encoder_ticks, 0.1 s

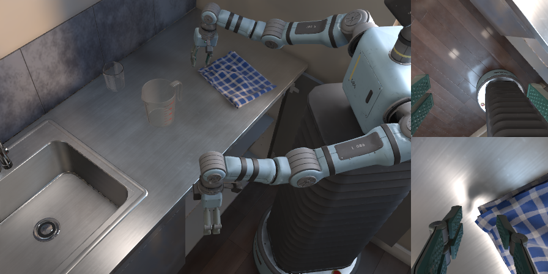R joints 50 34 48 21 -94 65, 490 -491 973, 12 -7 -99, -99 -4 -12, 47. L joints 63 0 42 0 -106 0, 552 212 1014, 0 0 -100, 0 -100 0, 120. Torso joints 443. Camera 675 782 2090, -11 -61 -78, -99 13 4
2618,2432,2591,2282,978,2789,47,2770,2048,2530,2047,844,2047,120,443

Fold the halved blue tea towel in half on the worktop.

2637,2426,2555,2276,967,2677,47,2771,2048,2529,2048,844,2047,120,443
